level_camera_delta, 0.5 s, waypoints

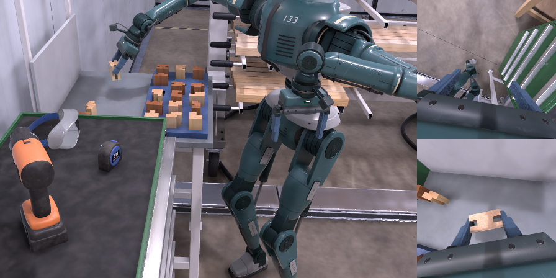R -339 712 1682, -54 81 -22, -38 0 93, 57. L 254 592 1013, 0 100 0, -98 0 -20, 110. Base. Camera 825, 2 52 85, 100 -4 0

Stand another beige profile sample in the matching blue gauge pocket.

R659491529500434500495 L500500500 B500500500
